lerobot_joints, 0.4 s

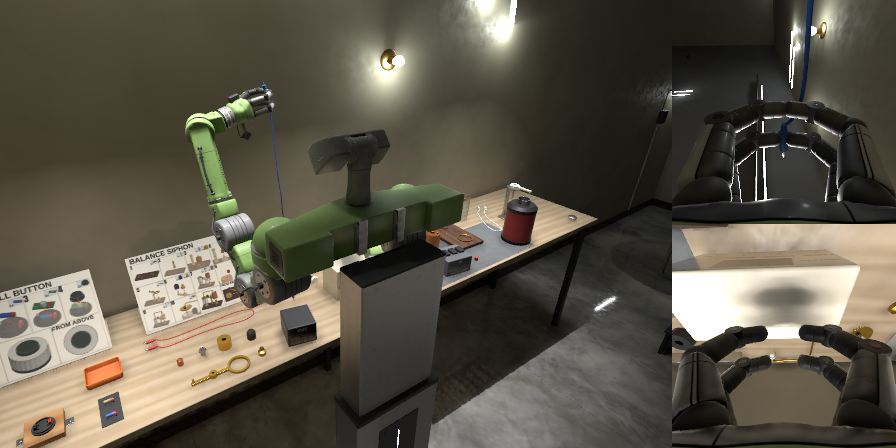R joints 16 -13 81 59 126 146 17, 530 -310 215, 26 0 -97, 0 100 0, 30, tips 18 -23 130, 18 22 130, -18 22 130, -18 -22 130. L joints 6 53 72 35 119 -89 -85, 514 2 862, 16 -95 27, 99 16 0, 0, tips 19 6 129, 18 -3 130, -18 -10 129, -18 10 129. Torso joints 735. Base. Camera -718 546 1085, 75 -48 -45, -54 -84 -1
{"right_j1.pos": 16.2, "right_j2.pos": -13.1, "right_j3.pos": 80.6, "right_j4.pos": 58.9, "right_j5.pos": 125.5, "right_j6.pos": 146.2, "right_j7.pos": 17.4, "right_grip.pos": 23, "right_thumb_x.pos": 18.4, "right_thumb_y.pos": -23.1, "right_thumb_z.pos": 130.5, "right_index_x.pos": 18.4, "right_index_y.pos": 22.4, "right_index_z.pos": 130.2, "right_middle_x.pos": -18.4, "right_middle_y.pos": 22.4, "right_middle_z.pos": 130.2, "right_ring_x.pos": -18.4, "right_ring_y.pos": -22.4, "right_ring_z.pos": 130.2, "left_j1.pos": 6.3, "left_j2.pos": 52.9, "left_j3.pos": 71.9, "left_j4.pos": 34.5, "left_j5.pos": 118.7, "left_j6.pos": -88.7, "left_j7.pos": -85.4, "left_grip.pos": 0, "left_thumb_x.pos": 18.9, "left_thumb_y.pos": 6.4, "left_thumb_z.pos": 129.5, "left_index_x.pos": 18.4, "left_index_y.pos": -3.5, "left_index_z.pos": 129.6, "left_middle_x.pos": -18.4, "left_middle_y.pos": -10.0, "left_middle_z.pos": 129.0, "left_ring_x.pos": -18.4, "left_ring_y.pos": 10.1, "left_ring_z.pos": 128.9, "t1.pos": 734.7, "forward.pos": 0.0, "left.pos": 0.0, "turn_left.pos": 0.0}

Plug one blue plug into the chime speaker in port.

{"right_j1.pos": 16.2, "right_j2.pos": -13.1, "right_j3.pos": 80.7, "right_j4.pos": 59.0, "right_j5.pos": 125.6, "right_j6.pos": 146.2, "right_j7.pos": 17.4, "right_grip.pos": 23, "right_thumb_x.pos": 18.4, "right_thumb_y.pos": -22.7, "right_thumb_z.pos": 129.7, "right_index_x.pos": 18.4, "right_index_y.pos": 22.7, "right_index_z.pos": 130.3, "right_middle_x.pos": -18.4, "right_middle_y.pos": 22.7, "right_middle_z.pos": 130.3, "right_ring_x.pos": -18.4, "right_ring_y.pos": -22.7, "right_ring_z.pos": 130.3, "left_j1.pos": -3.8, "left_j2.pos": 53.7, "left_j3.pos": 69.0, "left_j4.pos": 34.6, "left_j5.pos": 108.4, "left_j6.pos": -84.1, "left_j7.pos": -89.3, "left_grip.pos": 0, "left_thumb_x.pos": 18.7, "left_thumb_y.pos": -5.8, "left_thumb_z.pos": 121.0, "left_index_x.pos": 18.4, "left_index_y.pos": 15.3, "left_index_z.pos": 115.7, "left_middle_x.pos": -18.4, "left_middle_y.pos": 7.4, "left_middle_z.pos": 117.4, "left_ring_x.pos": -18.4, "left_ring_y.pos": -8.2, "left_ring_z.pos": 117.2, "t1.pos": 734.7, "forward.pos": -0.2, "left.pos": 0.1, "turn_left.pos": 0.0}
